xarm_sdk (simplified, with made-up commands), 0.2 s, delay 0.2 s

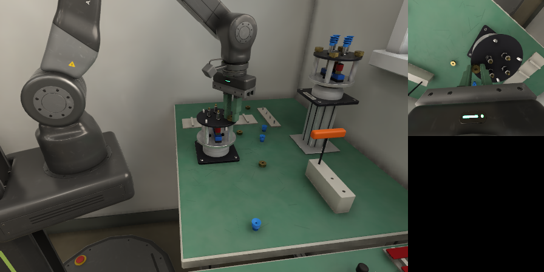R 472 -107 966, 0 1 -100, -29 96 1, 19. Base. Camera 119 -612 1259, 40 76 -51, 88 -47 -1
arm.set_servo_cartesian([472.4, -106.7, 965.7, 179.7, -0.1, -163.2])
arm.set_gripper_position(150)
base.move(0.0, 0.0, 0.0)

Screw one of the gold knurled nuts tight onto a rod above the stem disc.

arm.set_servo_cartesian([472.2, -107.5, 966.1, 180.1, -0.4, -172.5])
arm.set_gripper_position(266)
